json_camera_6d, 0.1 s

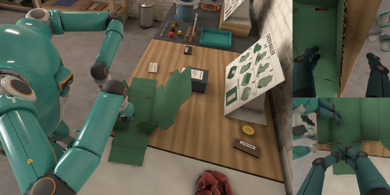R -86 85 805, 3 44 90, 99 10 -9, 0, tips 0 0 142, 12 -1 145, -12 -1 144. L -137 64 975, 22 72 66, -97 6 25, 122, tips 0 74 145, 12 -65 149, -12 -64 149. Base. Camera 742, 1 -72 -70
{"right": {"position": [-0.086, 0.085, 0.805], "rotation": [0.131, -0.894, 0.428, 0.991, 0.104, -0.086], "gripper": 0.000, "thumb": [0.000, 0.000, 0.142], "index": [0.012, -0.001, 0.145], "middle": [-0.012, -0.001, 0.144]}, "left": {"position": [-0.137, 0.064, 0.975], "rotation": [-0.142, 0.689, -0.711, -0.965, 0.063, 0.254], "gripper": 0.122, "thumb": [0.000, 0.074, 0.145], "index": [0.012, -0.065, 0.149], "middle": [-0.012, -0.064, 0.149]}, "base": [0.000, 0.000, 0.000]}

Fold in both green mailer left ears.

{"right": {"position": [-0.086, 0.085, 0.805], "rotation": [0.131, -0.894, 0.428, 0.991, 0.104, -0.086], "gripper": 0.000, "thumb": [0.000, 0.015, 0.132], "index": [0.012, -0.015, 0.137], "middle": [-0.012, -0.015, 0.136]}, "left": {"position": [-0.136, 0.036, 0.957], "rotation": [-0.133, 0.691, -0.711, -0.974, 0.043, 0.224], "gripper": 0.112, "thumb": [0.000, 0.061, 0.149], "index": [0.012, -0.062, 0.149], "middle": [-0.012, -0.061, 0.149]}, "base": [0.000, 0.000, 0.000]}
